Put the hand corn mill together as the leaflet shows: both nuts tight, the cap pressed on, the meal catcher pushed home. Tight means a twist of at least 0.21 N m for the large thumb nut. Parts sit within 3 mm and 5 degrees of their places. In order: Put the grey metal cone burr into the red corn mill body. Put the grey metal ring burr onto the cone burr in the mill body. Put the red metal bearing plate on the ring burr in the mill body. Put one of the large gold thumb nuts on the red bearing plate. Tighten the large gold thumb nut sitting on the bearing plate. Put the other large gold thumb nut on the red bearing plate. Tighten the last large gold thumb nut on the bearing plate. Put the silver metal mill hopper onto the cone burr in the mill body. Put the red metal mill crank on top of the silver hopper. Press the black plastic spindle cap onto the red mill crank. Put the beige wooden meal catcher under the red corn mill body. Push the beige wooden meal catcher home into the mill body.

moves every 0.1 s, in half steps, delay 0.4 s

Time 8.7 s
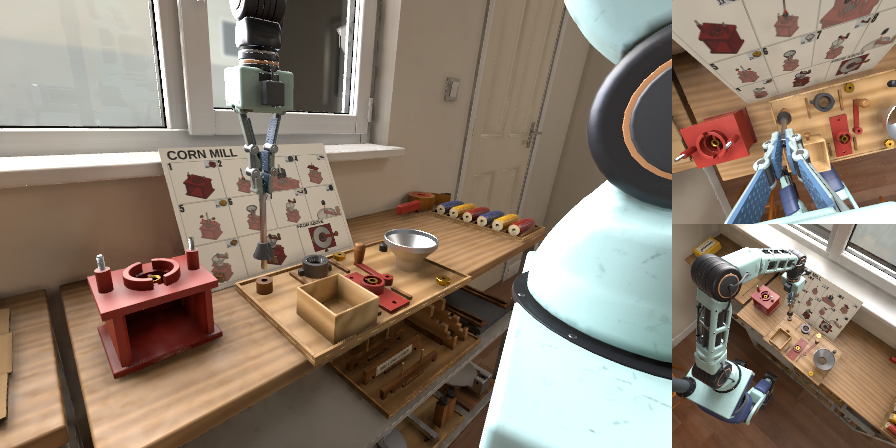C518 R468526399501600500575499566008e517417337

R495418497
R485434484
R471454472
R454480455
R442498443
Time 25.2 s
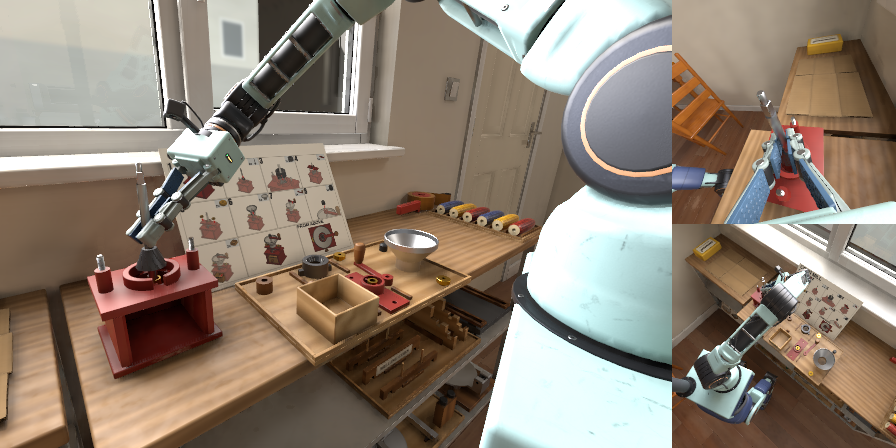C518 R433539364463562431411499546010e521446375

R502504500
R502506500
R500506502
R500508502
R500510502
R500510500
R502508502
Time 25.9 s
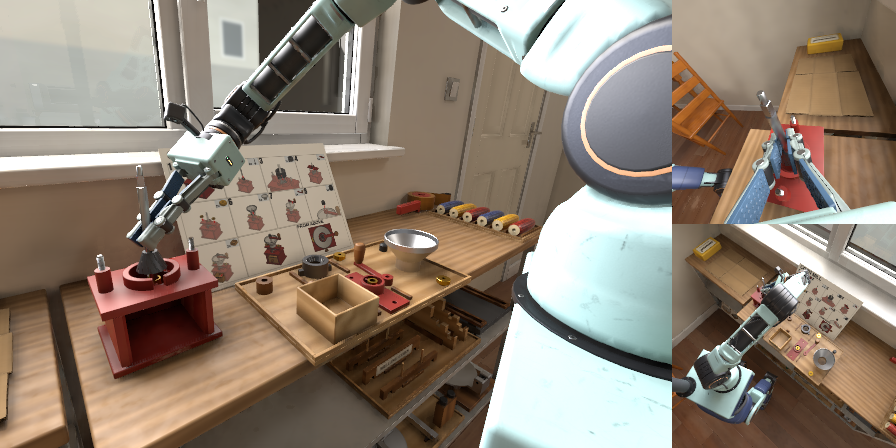C518 R433540364463562431411498546010e521447376

R502506502
R500506502
hold
R500502502502500500500
hold
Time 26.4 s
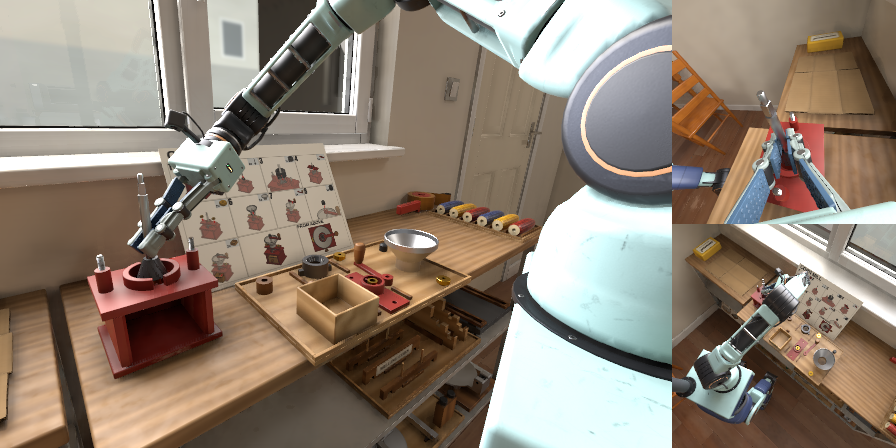C518 R433543364463562431411499546010e521448376

hold
R500502502502500500526
hold
R500502500500500500500
R500500498
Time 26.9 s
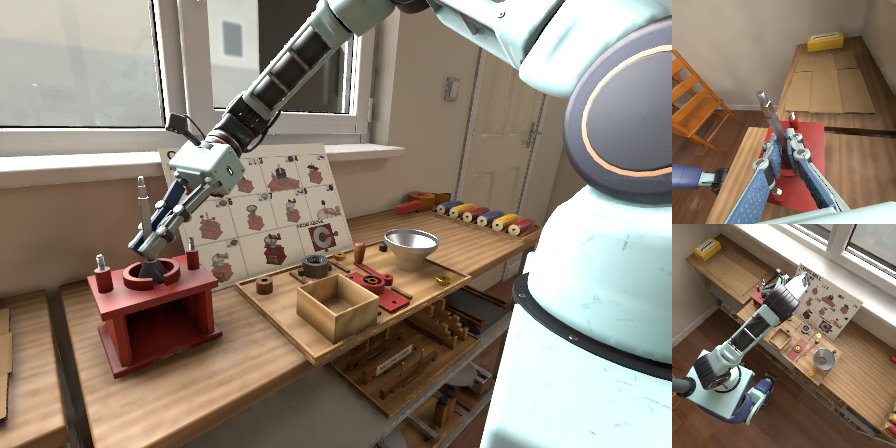C518 R433543364463562431411499546010e520449377

hold
hold
hold
hold
R506490511
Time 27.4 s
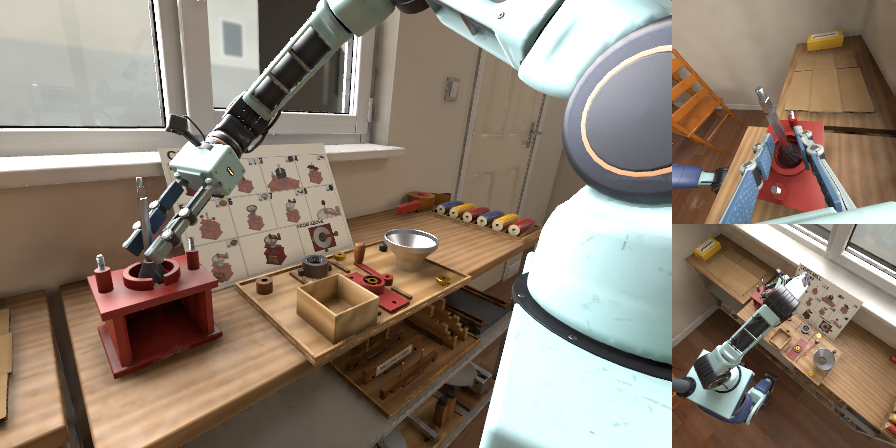C518 R433544364463562431411498546037e520449377

R512480522500500500505
R518470534
R521466541500500500506
R528468546504502497500
R532472546507504493504
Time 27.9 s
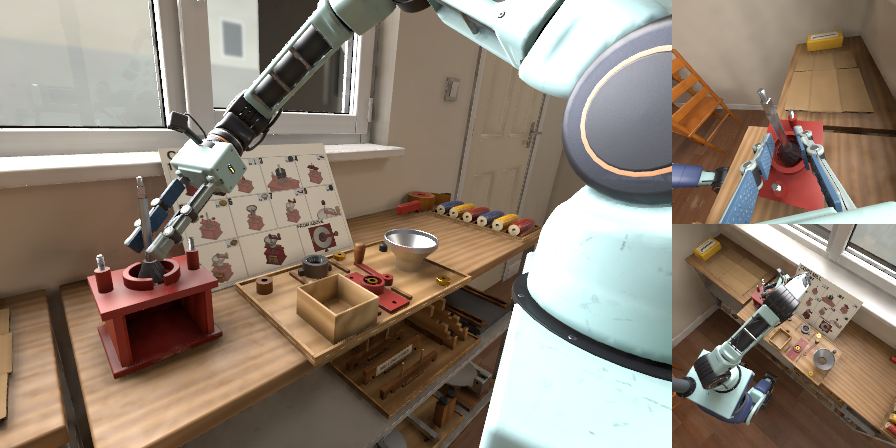C518 R434542367463562431411498546040e521448377

R537482543515508490500
R541492538520512487505
R542496536524514484500
R542498536523514482503
R540500536523512482500
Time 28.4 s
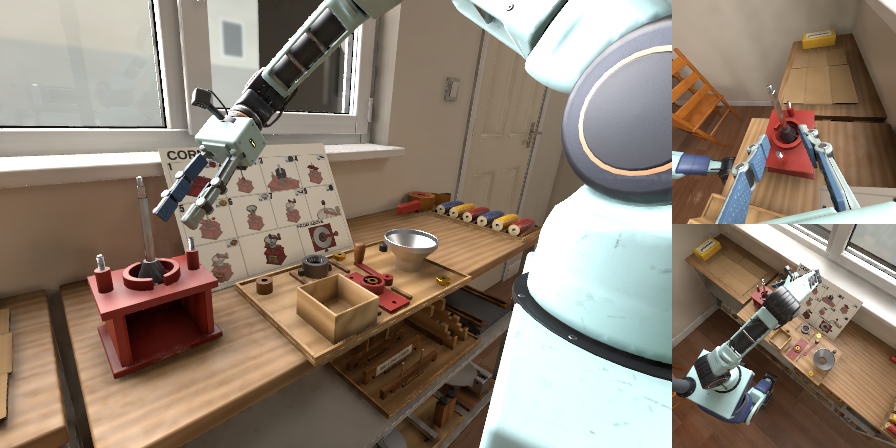C518 R442534379464568437413499549051e526442375

R541498538523512482505
R539498538523512482500
R539500538523514482500
R540504536523514482503
R542508536521512480505
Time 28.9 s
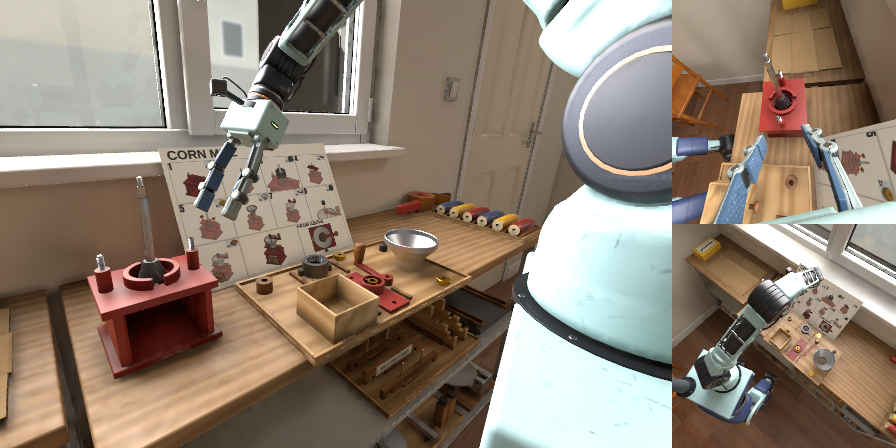C518 R452534388468584456419500559064e529431367

R542516534519512479500
R542524534519514477500
R540528532519514477500
R540528532519514477500
R541528530517514477500
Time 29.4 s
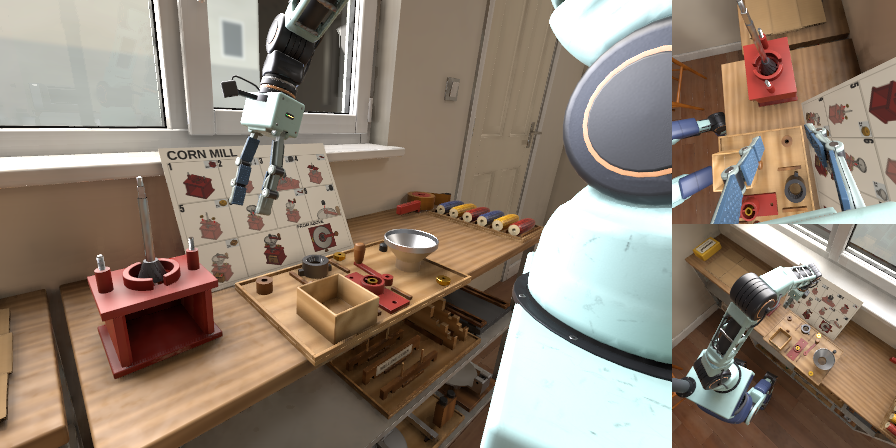C518 R464535398479595478428500569072e529424358

R541528530517514477505
R539528530519514477500
R541528530519514477500
R539528530519514477500
R538530532517514479500
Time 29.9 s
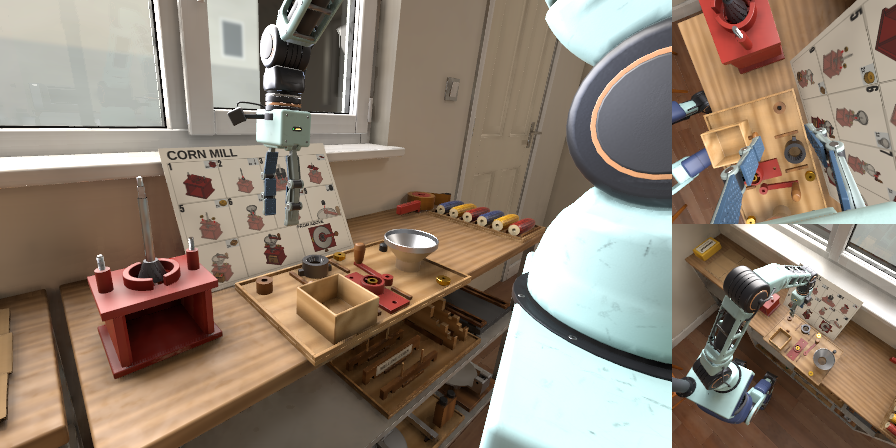C518 R476543408500600497439503579077e522424354

R533532531515512479500
R530536525513512482500
R521540515508506489500
R513540508
R507532505502500500500
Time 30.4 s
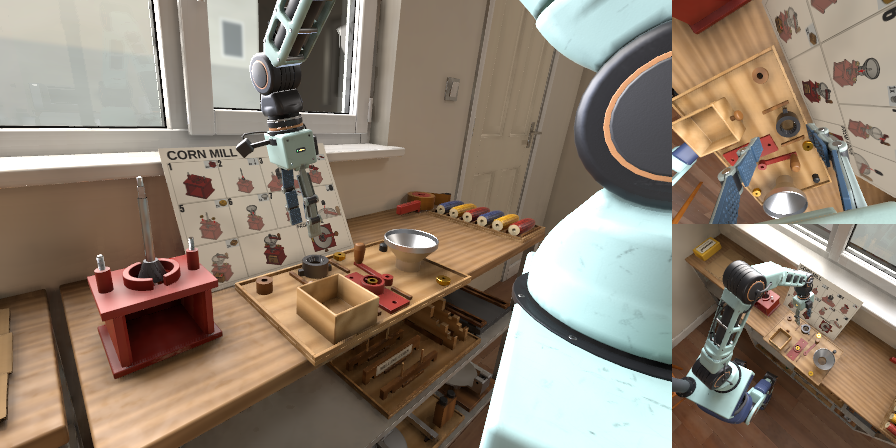C518 R487552417522597511451501587077e512429353

R503524504
R500514502
hold
hold
hold
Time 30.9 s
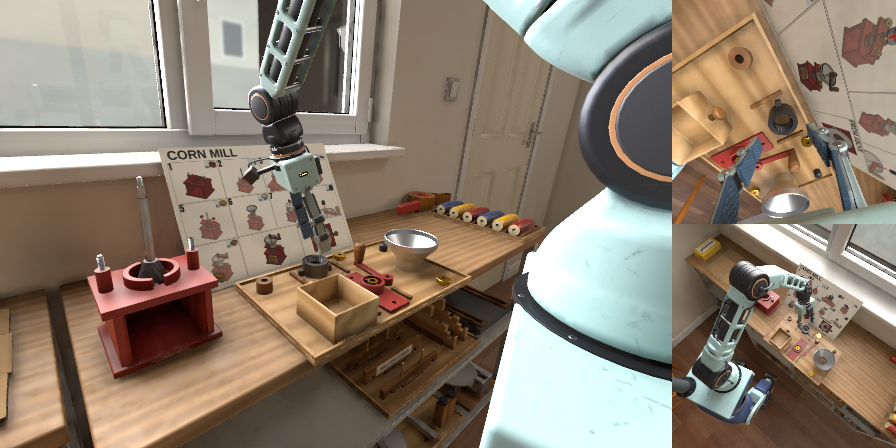C518 R490561420527595514453500588077e507435355

R500506500500500500503
R500514500
R498522502500500500497
R498526502500500500494
R500530502
R500530502
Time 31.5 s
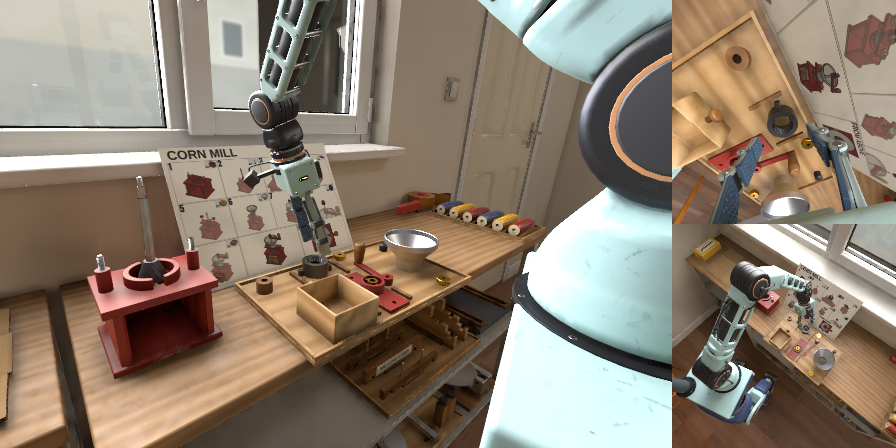C518 R491563420527595514453500588081e507436356

R500526500
R500520500500500502500
R500516500
R500512500500500500503
hold
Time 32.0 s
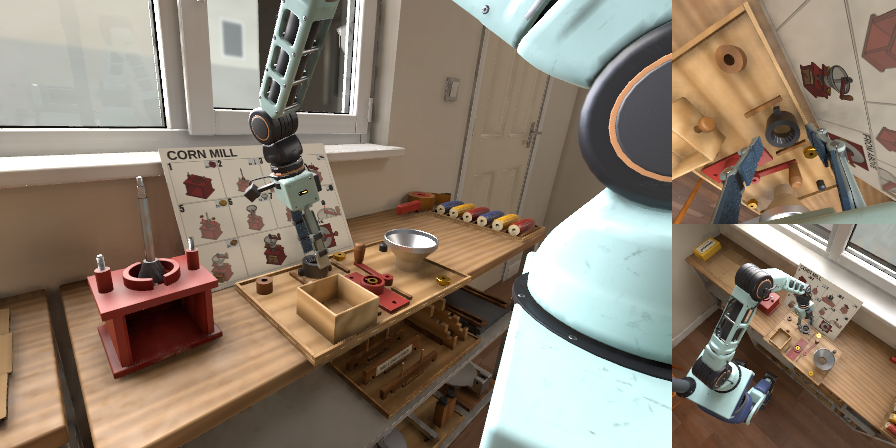C518 R491570420527595514453500588074e504440359

R500500500500500500495
R500500502500500500460
R500500500500500500460
R500500500500500500460
R500500500500500502490
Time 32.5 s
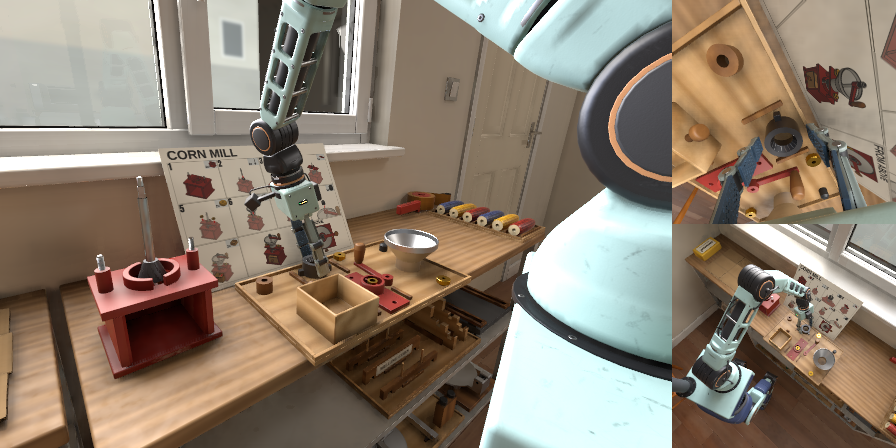C518 R490573420527595514453500588077e504442360

R500498500500500502490
R498500500500500500490
hold
hold
hold
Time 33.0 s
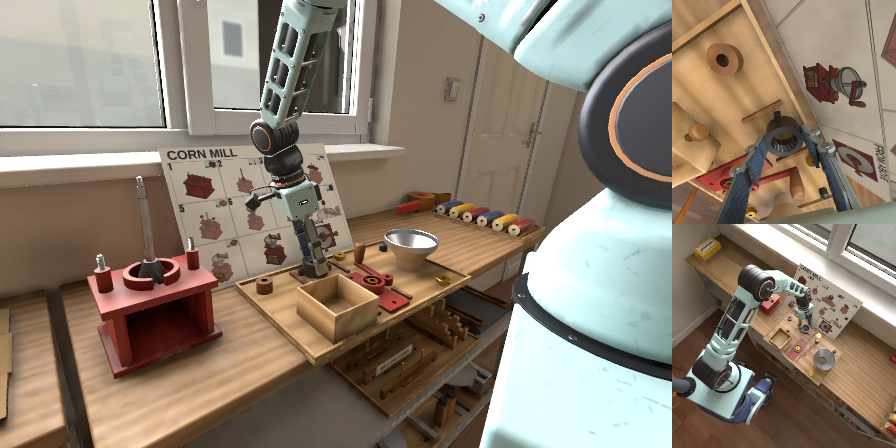C518 R491573420526595514453500588056e504442360

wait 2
R500494500
R500490500
R502482500
R502478500e500486488
R500476500
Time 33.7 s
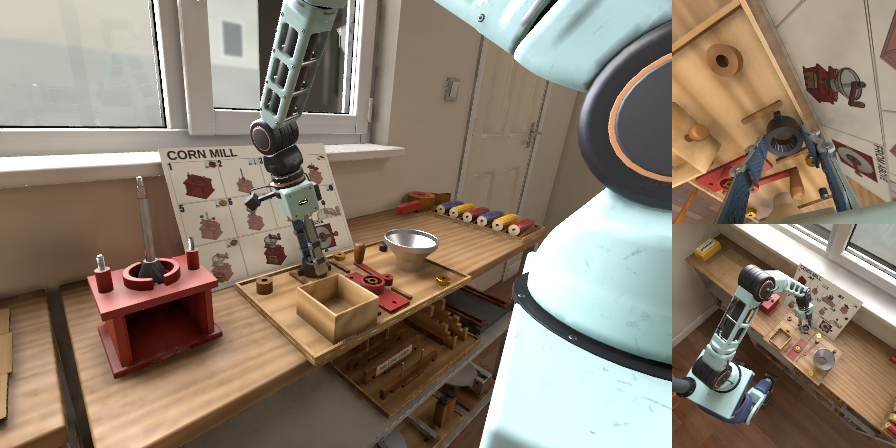C518 R490573420526595514453500588056e504442360

R498472498
R500470498
R500474500
R500482500
R500484500
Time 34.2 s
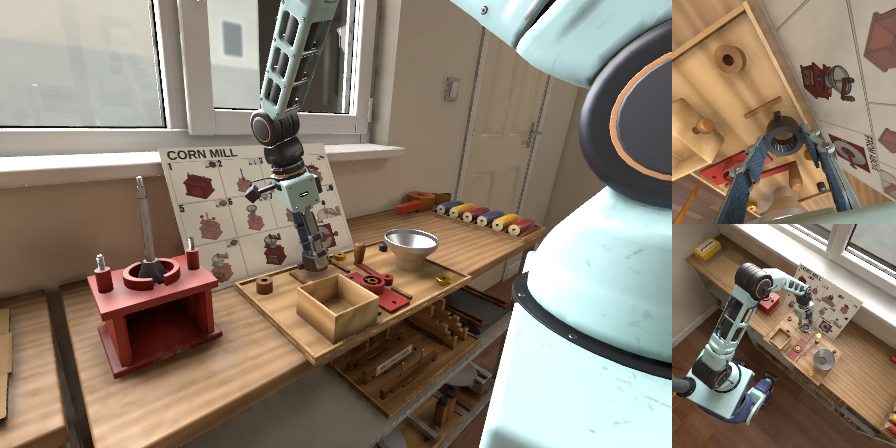C518 R491569420526595514453500588056e504439358

hold
hold
R500498500
hold
R500494500
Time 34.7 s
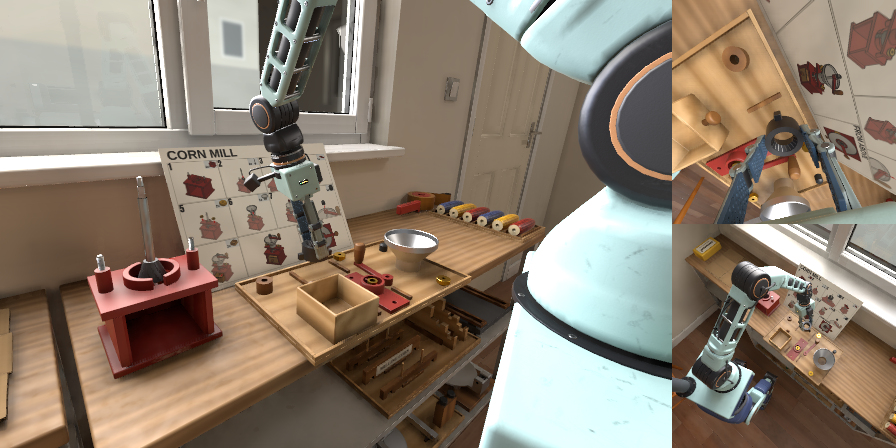C518 R490563420526595514453500588056e506436356

R498486498500504500500
R495476495500508500500
R491464491500510500500
R486456490502512500500
R484450488502516500500
R484446486500518498500
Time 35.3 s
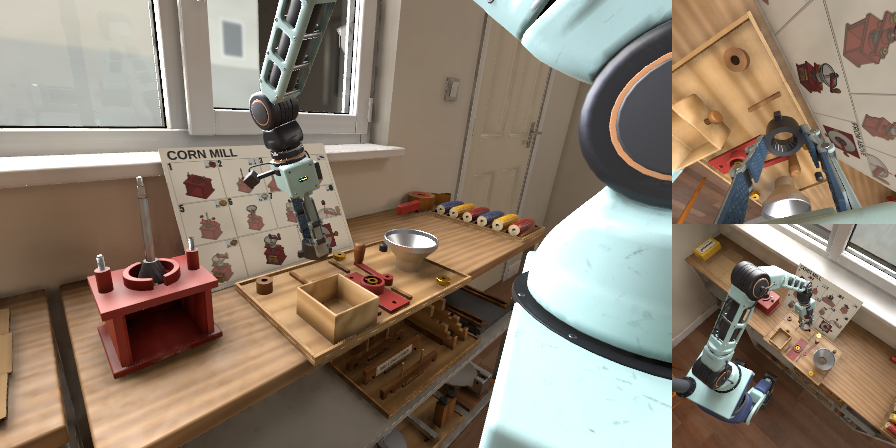C518 R490561420527595513456500590056e506435355

R486442486498518498500
R483444484500518500500
R479448481500520500500
R474454478500522500500
R470462475500522500500
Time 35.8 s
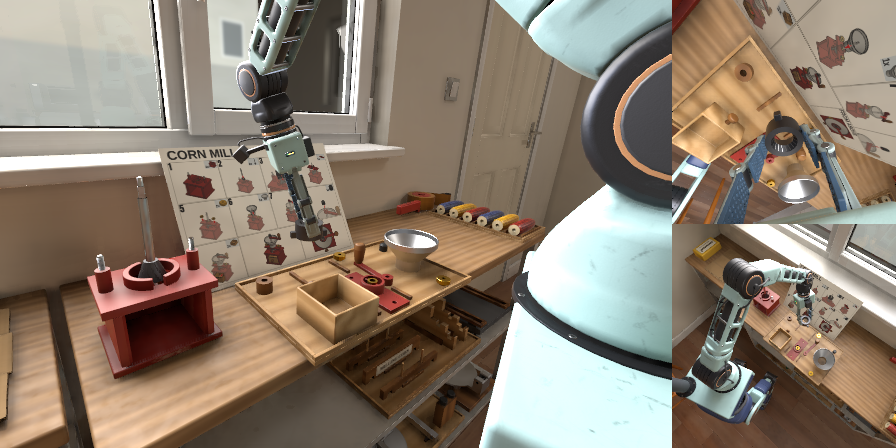C518 R486549417529595510468500595056e507431352

R467464469500522500500
R462466468500524500500
R462468466500524500500
R464468465500524500500
R462466464500524500500
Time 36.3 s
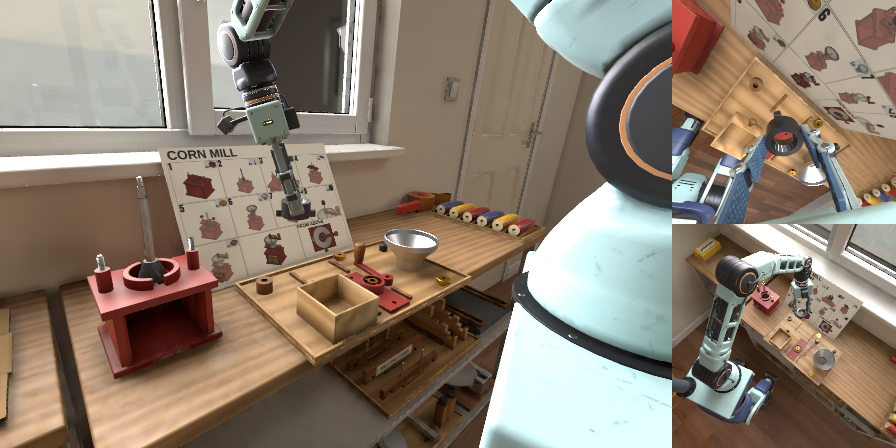C518 R480537411530595504488500599056e507428347

R464466465500522500500
R464466465498522500500
R462466466498524500500
R462466466500524500500
R462466466500524500500
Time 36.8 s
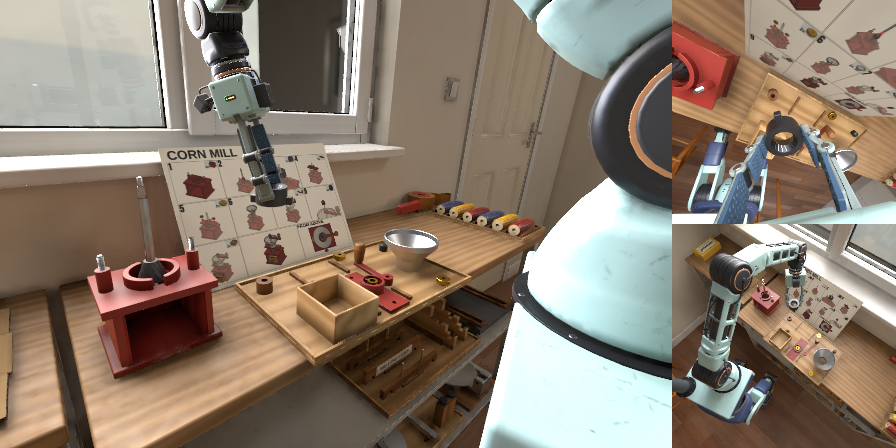C518 R468527400530595497513499599056e504428343

R462466466500524500500
R464468467500522500500
R462468466500522500500
R462466466500524500500
R462466468498524500500
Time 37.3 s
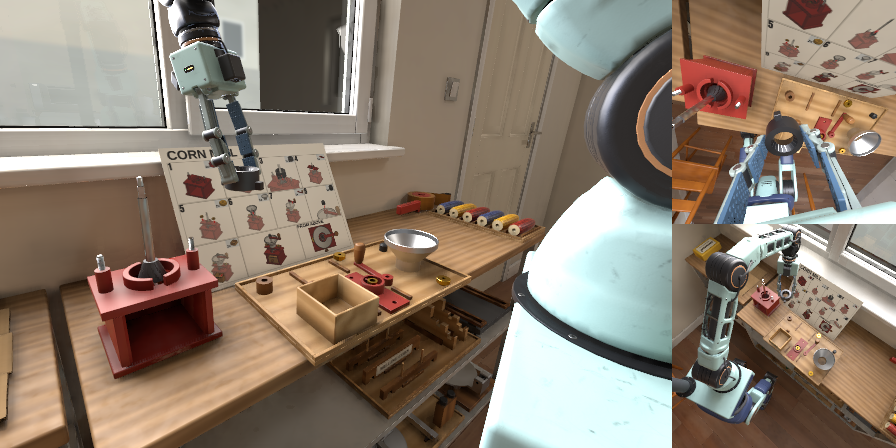C518 R458518391528595490536499593056e501429340

R462468468498524500500
R464476465500522500500
R463484457500520500500
R462490455500518500500
R463494457500518500500
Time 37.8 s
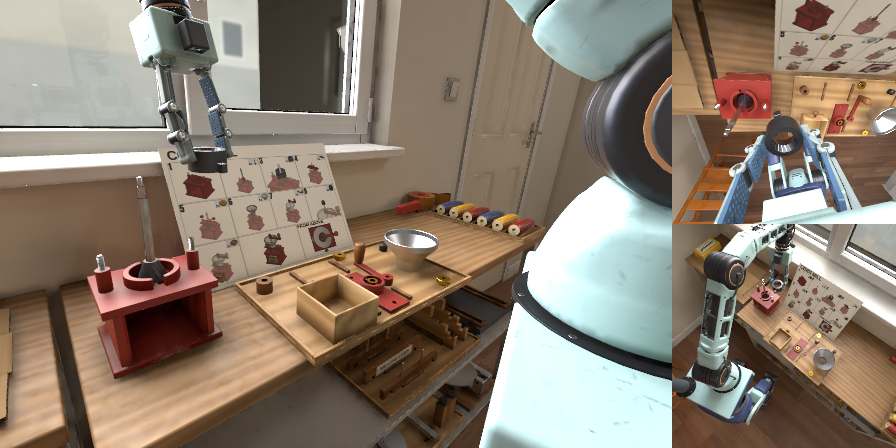C518 R448510382525595483555500583056e497431339

R465496461500516500500
R471498468498514500500
R475498474498512500500
R481498481500508502500
R488498486500504502500
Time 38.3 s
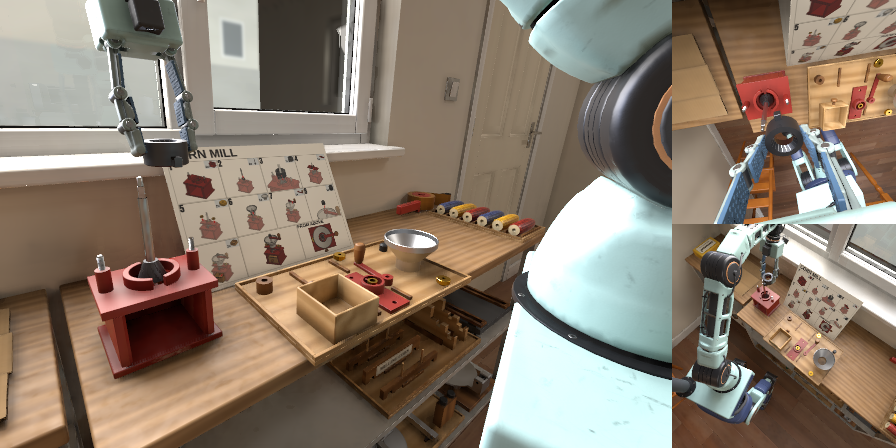C518 R438508370523595480569499572056e494433335

R495498493
R498498498500502500500
hold
hold
R502508500
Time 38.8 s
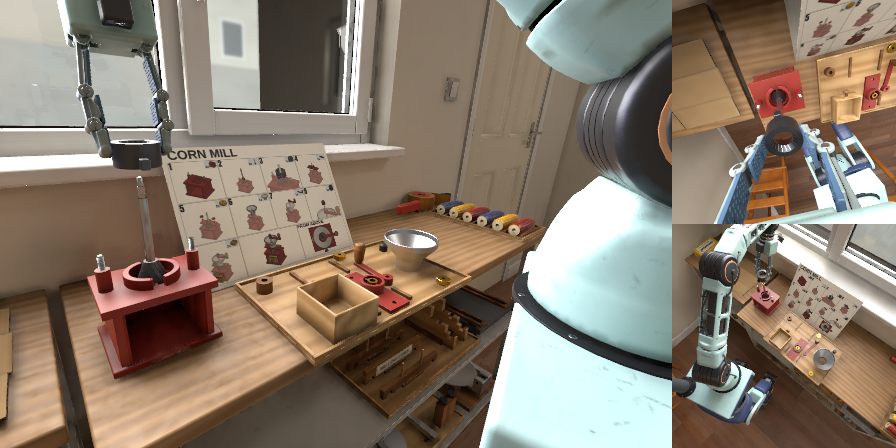C518 R433508366520595478574500567056e492434334

R500518500
R500528498
R497534496
R500540498
R500542500
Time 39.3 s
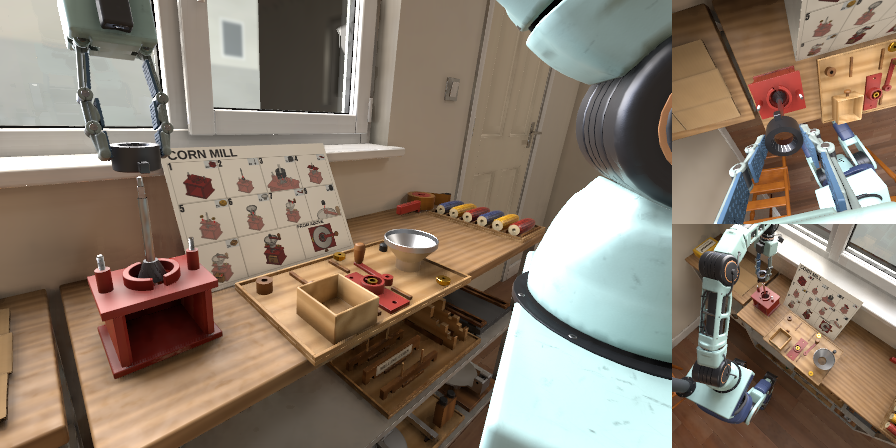C518 R433509366520595478575500567056e492434334

R502544502
R502544500
R500544500
R500544500
R502546500e488514498
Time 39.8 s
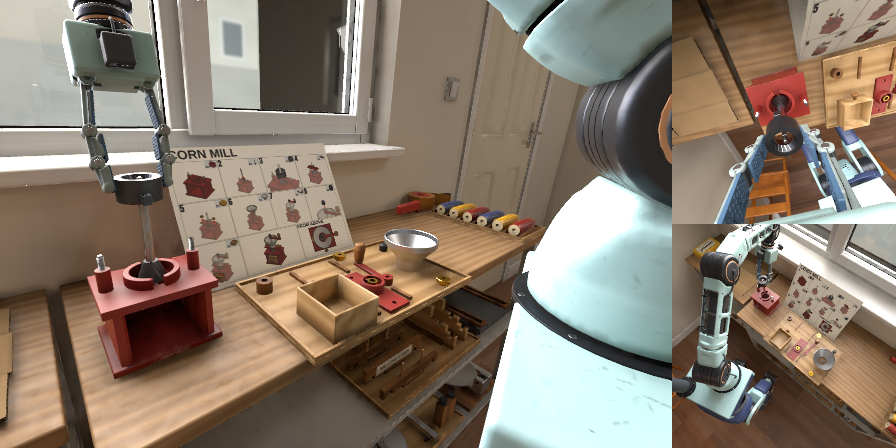C518 R433522365520595478574500567056e491436334

R502546500
R502542500
R500536502
R500528500
R500522500
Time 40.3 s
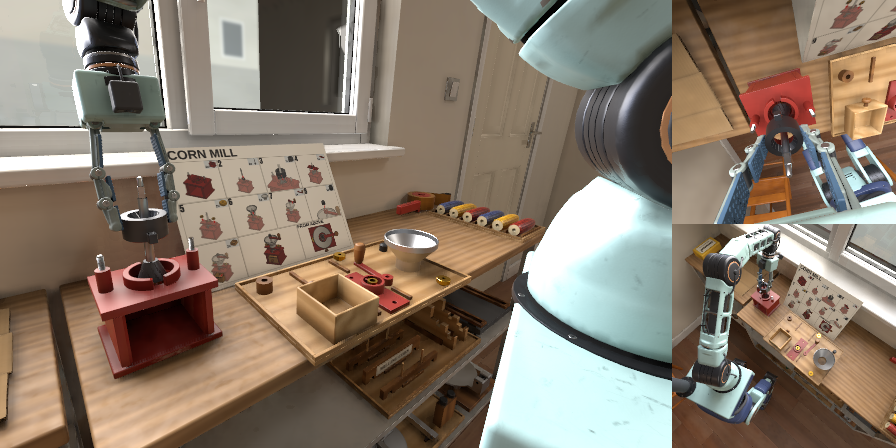C518 R433534365520595478575500567056e488439334

R500516498
R500510500
hold
hold
hold
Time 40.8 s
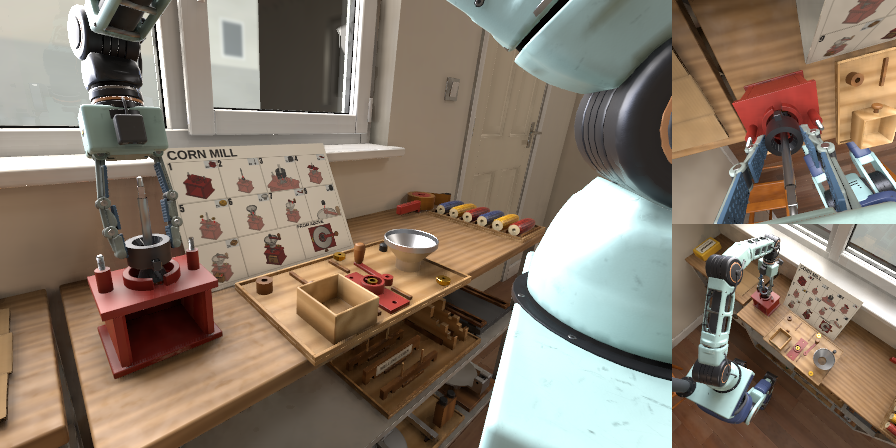C518 R433544365520595478575500567056e486443335

hold
R500500500
R500502502
R500502502
R498502500
R500502500
R500502500
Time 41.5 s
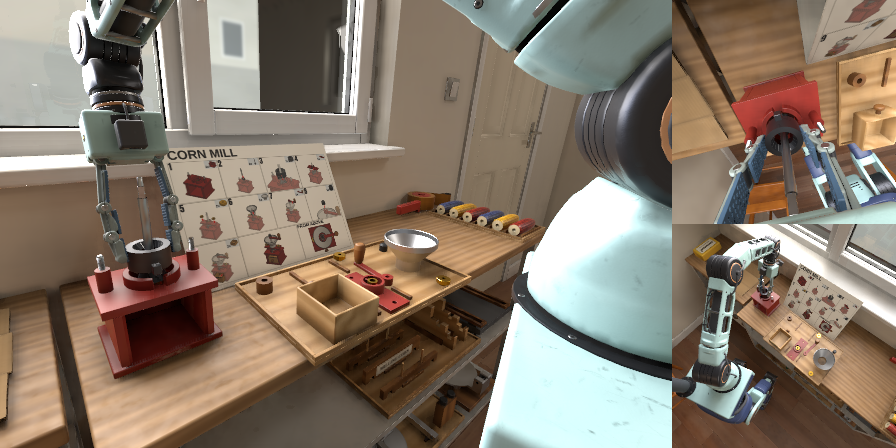C518 R433545365520595478575500567056e486443335

R500502500
R500504500
R500504500
R500502500
R500500500
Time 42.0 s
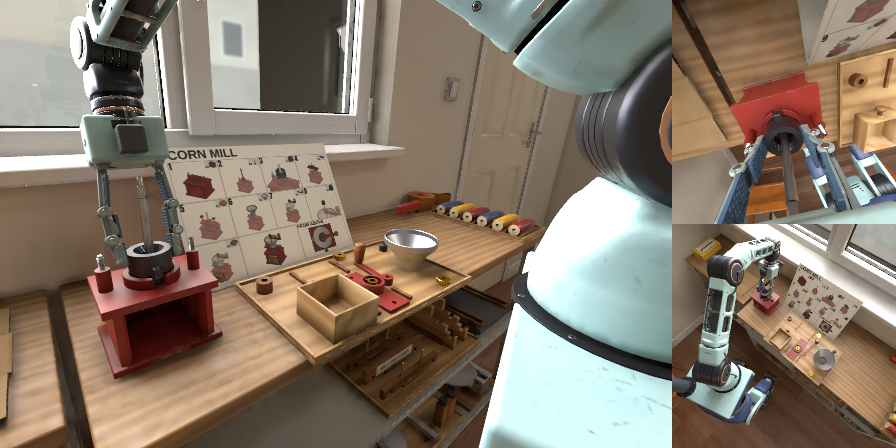C518 R433546365520595478575500567056e485444335

hold
hold
hold
R500500500
R500502500
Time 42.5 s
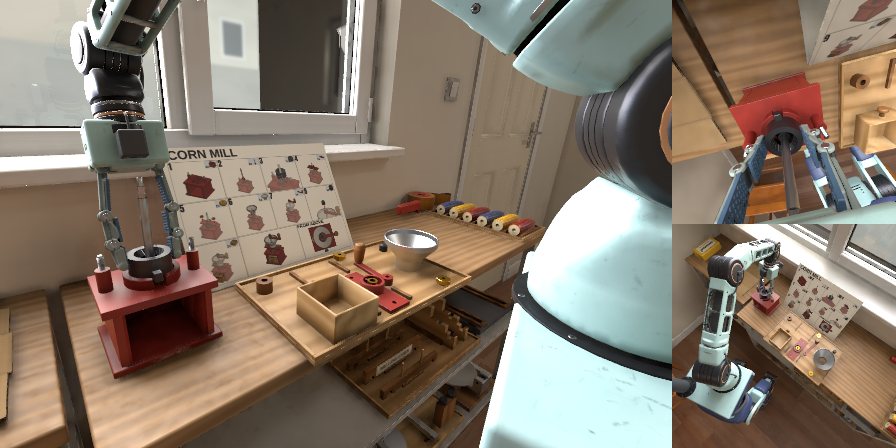C518 R433547365520595478575500567056e485444336

R500504500
hold
hold
R500498500
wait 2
R500500500500500500515
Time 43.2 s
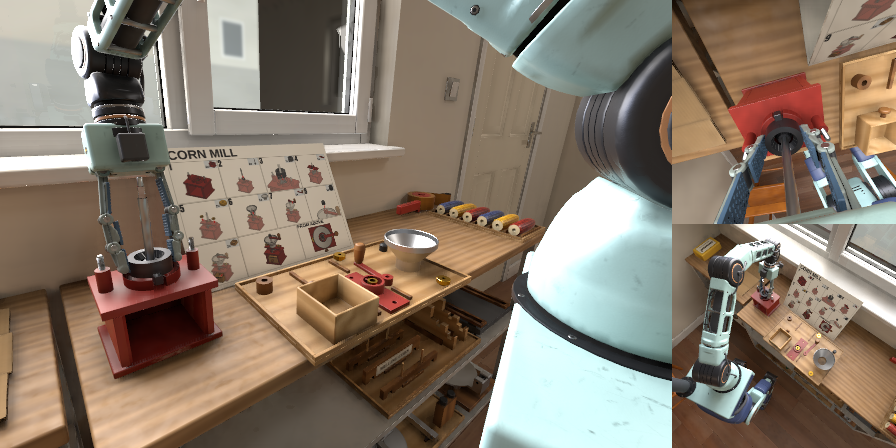C518 R433548365520595478575500567056e485445336

R500500500500500500506
hold
hold
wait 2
R500484498
R502468498
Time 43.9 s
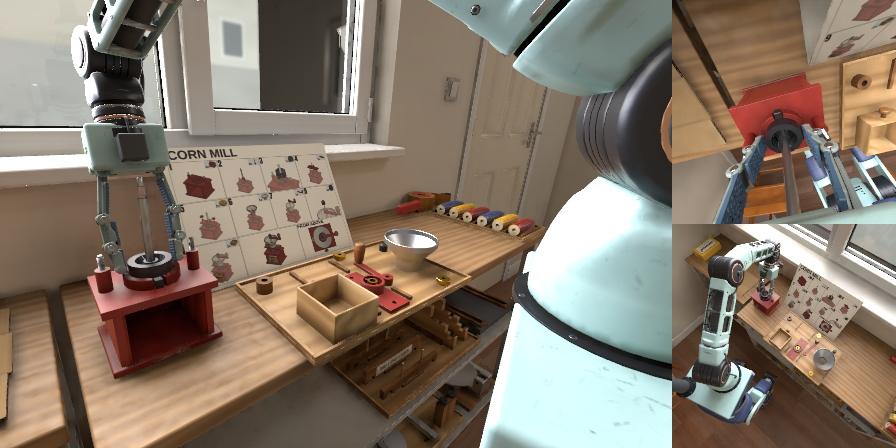C518 R433548365520595478575500567062e485445336

R502454500
R506446497
R519454481502498502500
R532468462505496505500
R543478451507494507500
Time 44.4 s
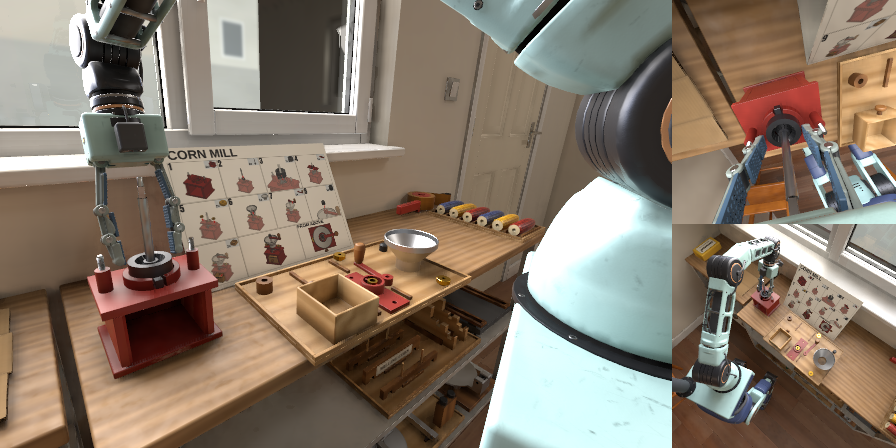C518 R433542365520595478575500567062e486442335

R548484448507494505500
R550488457507492505500
R552492473505486505500
R553500500503478506500
R553506526501472504500
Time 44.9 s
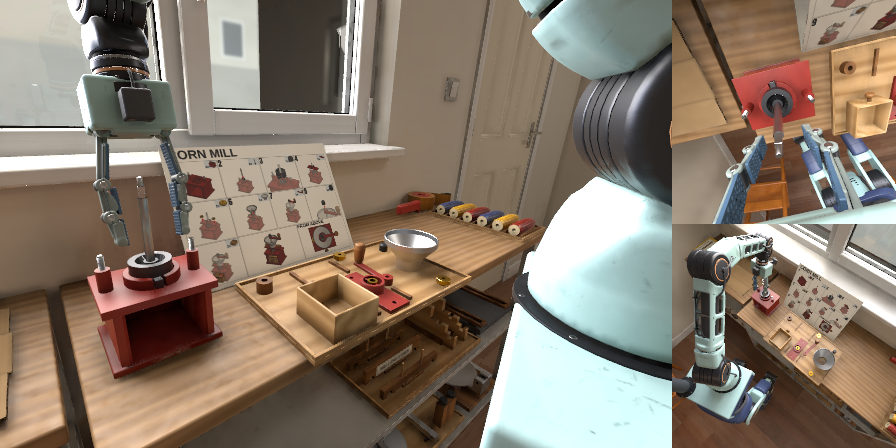C518 R441534357517597483572500569062e494430328

R557510539501470504500
R559512541501468504500
R557512539501468504500
R555514542501468504500
R557512541501468506500
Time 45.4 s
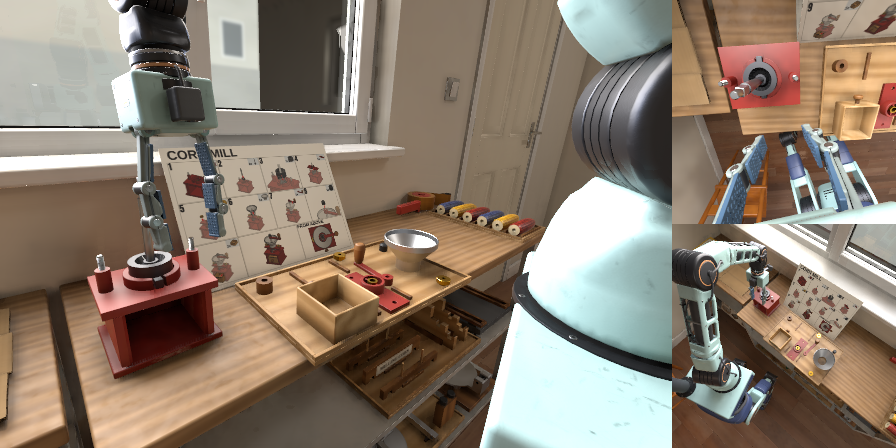C518 R455534356514598489558501581062e507418322

R559510541501468506500
R557508539501470504500
R557510539501468504500
R557510539503468504500
R557510537503468504500
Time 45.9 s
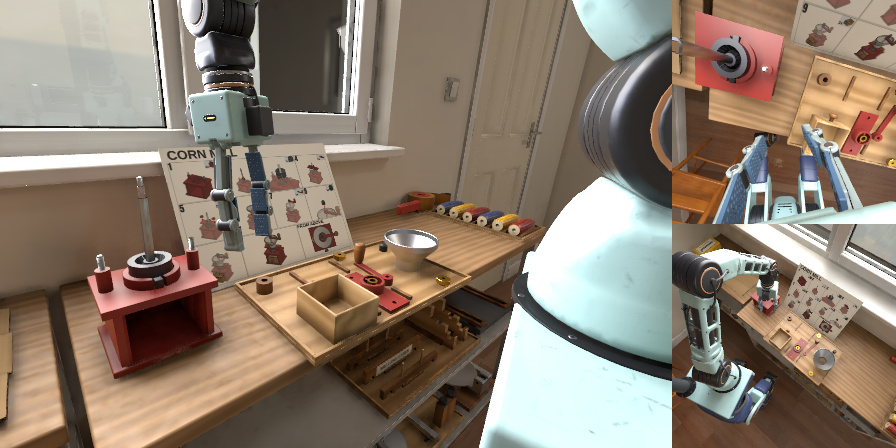C518 R473538368510599494527503596062e517413327

R555510538501468506500
R559510539501468506500
R559510541501468504500
R557510541503468504500
R557512541503470504500
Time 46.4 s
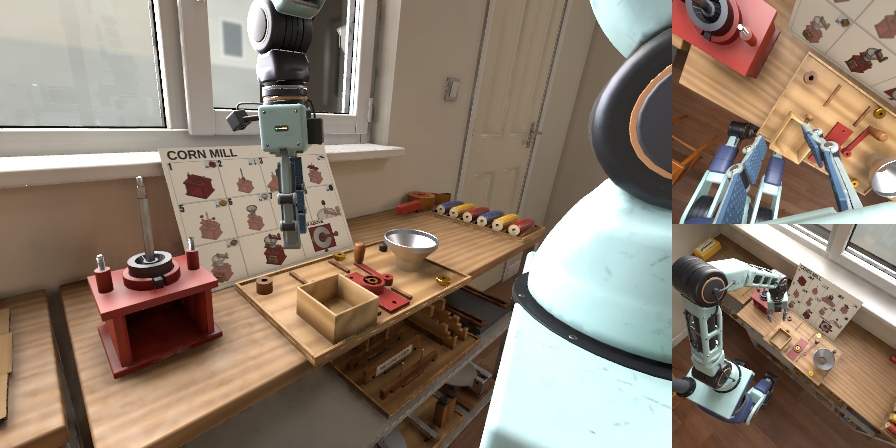C518 R486540377508600497500503600062e523411330

R557512541501468506500
R557514539501468506500
R559516539503468504500
R550526534503472504500e509508529
R539540530500474502500
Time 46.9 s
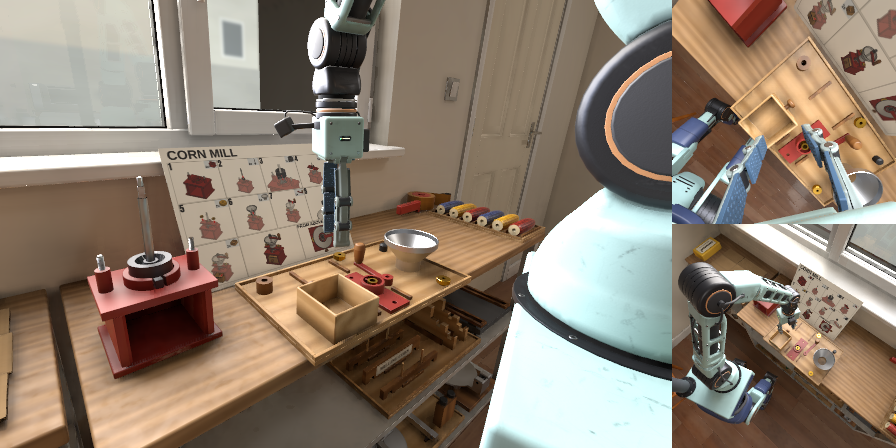C518 R502543389503600499470501595062e531410335

R532552525500476500500
R526558520500482500500
R521552515502486500500
R516544514502488500500
R512532510502490500500
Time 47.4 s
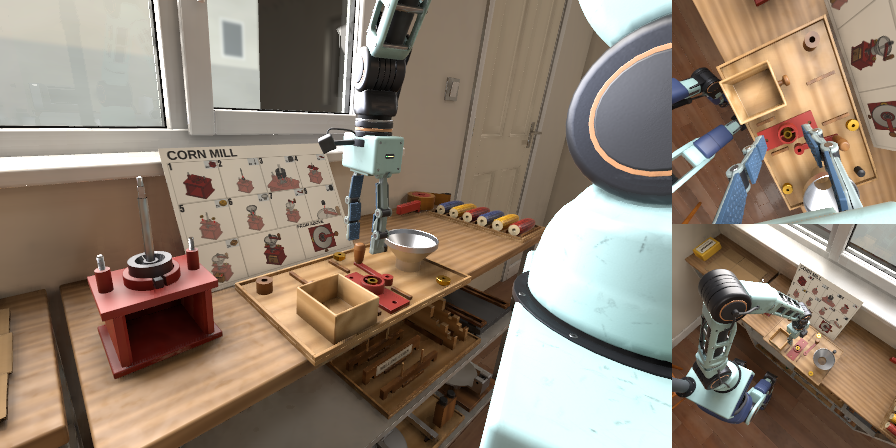C518 R516551398499600500445500583062e535413343

R507522507500494500500
R504510501
hold
hold
R500500500
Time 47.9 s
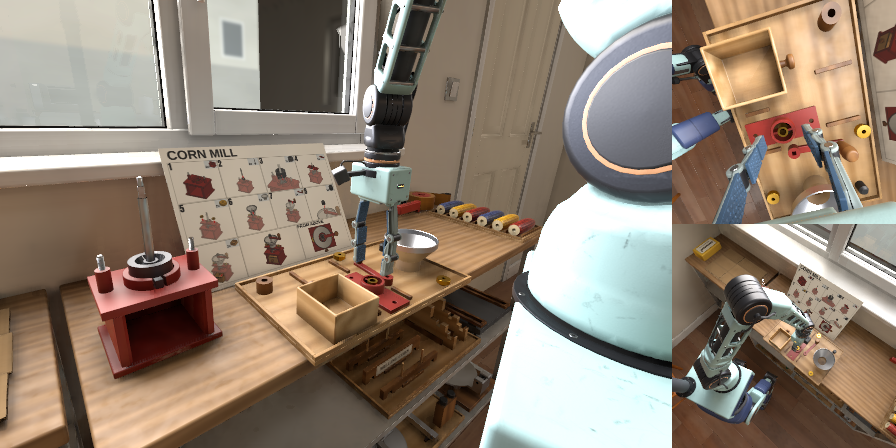C518 R520564402499600500435500576062e535420356

R500502500
R500510500
R500518498500498500503
R500524498
R502530498502500500497
R502530498
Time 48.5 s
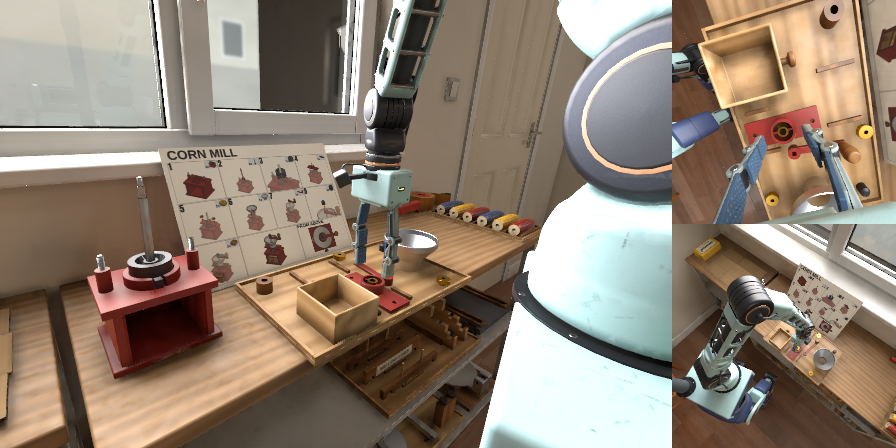C518 R521564402499600500435500576062e534420356

R500526498500500502495
R500522498
R502516500
hold
R500502500
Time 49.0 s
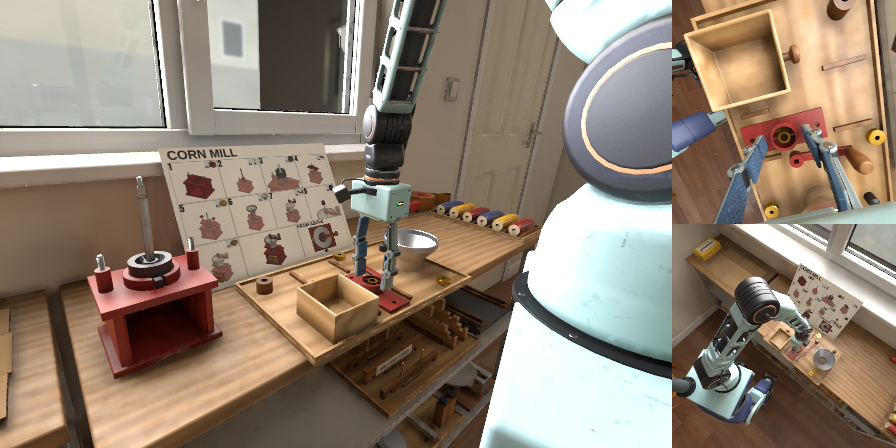C518 R521571401499600500434499575062e533423360

hold
R500500500500500500460
R500500500500500500460
R500500500500500500460
R500500500500500500490
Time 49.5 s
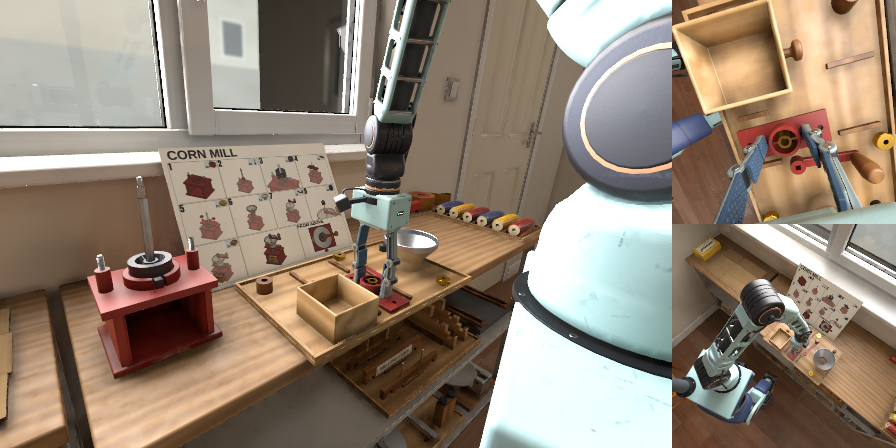C518 R521575401499600500434499575060e533426363

R500500500500500500490
R500500500500500500490
hold
hold
hold
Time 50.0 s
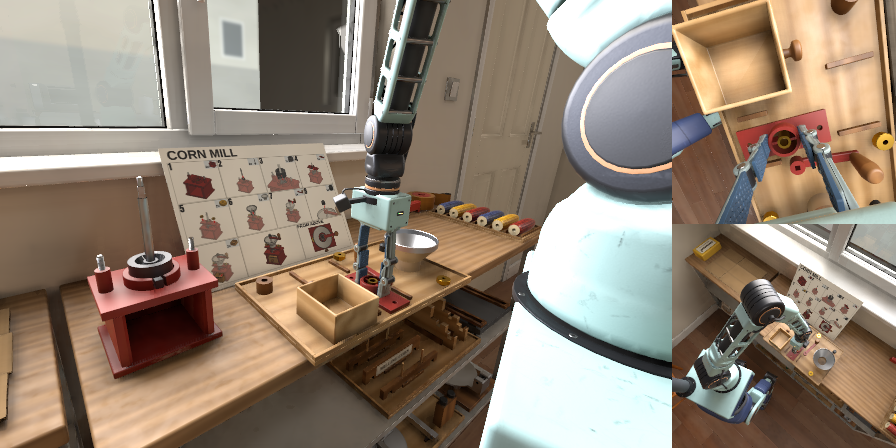C518 R521574401498600500434499575048e533426363

hold
R500496500
R500492500
R500484500
R500472500
R500458500
R500442500
R500436498
R497432496
R491436493500504498500
